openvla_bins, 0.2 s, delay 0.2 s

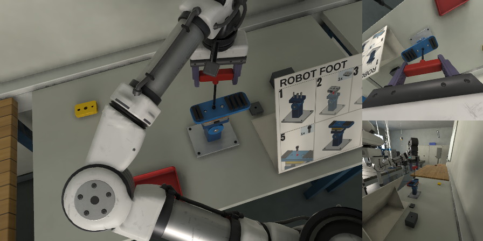R 79 -94 623, 7 50 86, -100 6 5, 75. Base. Camera 785, -8 -50 -86

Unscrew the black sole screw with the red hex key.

128 131 132 128 125 123 152 128 128 128
